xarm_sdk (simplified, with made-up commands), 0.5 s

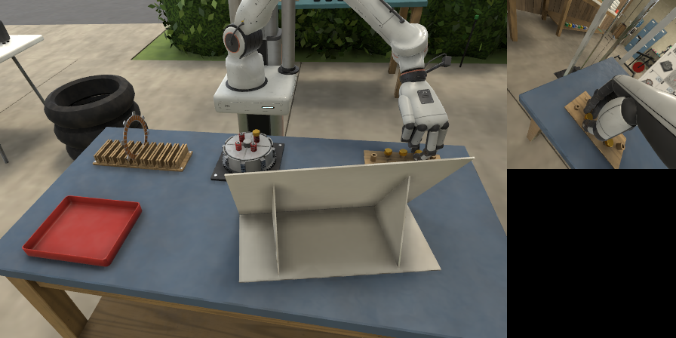R 464 588 32, 0 0 -100, 94 33 0, 11, tips 22 49 176, 34 83 178, 9 81 178, -14 61 79, -31 60 72. Base. Camera 1304 316 636, -75 -19 -64, -19 98 -7
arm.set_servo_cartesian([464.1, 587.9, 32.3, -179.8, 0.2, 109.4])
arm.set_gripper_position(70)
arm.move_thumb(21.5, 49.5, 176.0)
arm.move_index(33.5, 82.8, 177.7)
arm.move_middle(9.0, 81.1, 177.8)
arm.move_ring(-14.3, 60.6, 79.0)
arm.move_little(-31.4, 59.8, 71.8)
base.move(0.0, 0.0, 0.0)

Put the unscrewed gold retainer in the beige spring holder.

arm.set_servo_cartesian([464.3, 588.0, 31.8, -179.8, 0.2, 109.4])
arm.set_gripper_position(113)
arm.move_thumb(21.6, 46.6, 176.2)
arm.move_index(33.7, 86.5, 177.7)
arm.move_middle(9.1, 84.0, 177.9)
arm.move_ring(-14.8, 60.3, 79.4)
arm.move_little(-30.8, 59.8, 71.8)
